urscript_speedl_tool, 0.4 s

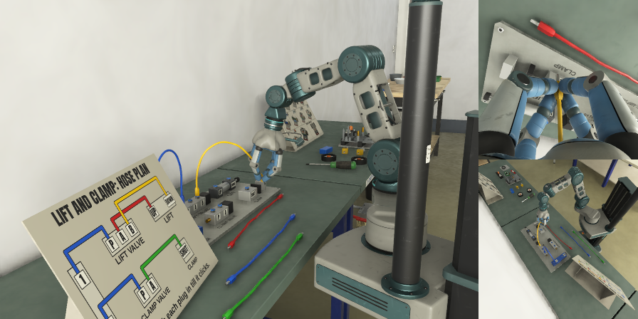R 61 433 1405, -23 97 0, -66 -16 -74, 9, tips 0 -13 155, 14 0 156, 0 14 156, -13 0 155. Base. Camera 521, -1 26 97, 100 3 0

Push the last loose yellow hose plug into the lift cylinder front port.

speedl(in_tool([-0.245, 0.001, -0.016, -0.38, -0.37, 0.03]), a=5)
rq_move(255)
set_thumb([0.000, 0.000, 0.000])
set_index([0.000, 0.000, 0.000])
set_middle([0.000, 0.000, 0.000])
set_ring([0.000, 0.000, 0.000])
set_base([0.000, 0.000, 0.000])
